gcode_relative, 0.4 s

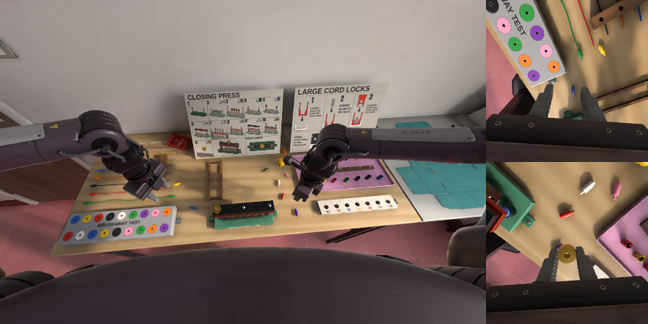R 367 -219 99, 0 0 -100, 79 -61 0, 27. L 366 273 157, 0 0 -100, 90 -43 0, 42. Base. Head -2 56. Camera 126 -2 690, 55 -2 -83, -3 -100 0

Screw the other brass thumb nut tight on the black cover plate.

T1 G91 G1 X-11.8 Y33.8 Z17.8 A-0.1 B0.0 C29.6 S0.0
